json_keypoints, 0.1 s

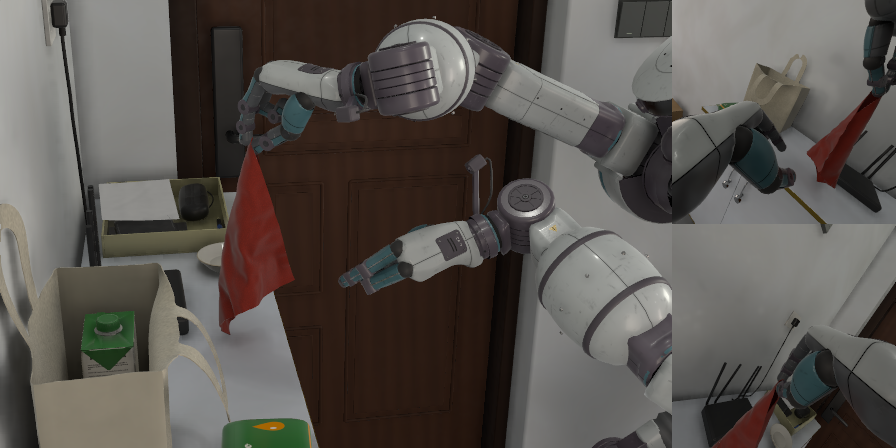R 911 117 1288, 43 -39 -81, 59 -56 58, 0, tips 21 49 151, 27 67 153, 9 56 79. L 771 199 1104, 69 -49 -53, -63 -77 -11, 20, tips 21 -30 153, 23 -86 155, 8 -54 93. Camera 1044 1404 1679, -18 -91 -37, -98 19 1
{"right": {"points": [859.0, 163.5, 1385.8, 905.1, 122.5, 1282.4, 916.9, 111.2, 1294.0], "thumb": [21.3, 49.3, 151.3], "index": [26.7, 66.5, 153.2], "middle": [8.7, 55.6, 78.7]}, "left": {"points": [688.0, 257.6, 1167.3, 758.6, 183.4, 1101.7, 783.6, 213.7, 1106.2], "thumb": [21.1, -30.2, 153.4], "index": [22.5, -85.9, 154.8], "middle": [8.5, -54.4, 93.1]}}

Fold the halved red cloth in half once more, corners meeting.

{"right": {"points": [852.6, 161.7, 1385.4, 892.2, 115.9, 1281.4, 902.6, 103.2, 1292.8], "thumb": [23.5, 67.0, 144.3], "index": [28.1, 50.2, 146.0], "middle": [8.7, 55.4, 78.5]}, "left": {"points": [676.9, 226.3, 1151.2, 761.1, 156.9, 1097.3, 781.6, 191.2, 1100.0], "thumb": [20.9, -29.7, 153.4], "index": [22.3, -86.3, 154.8], "middle": [8.4, -54.3, 93.1]}}
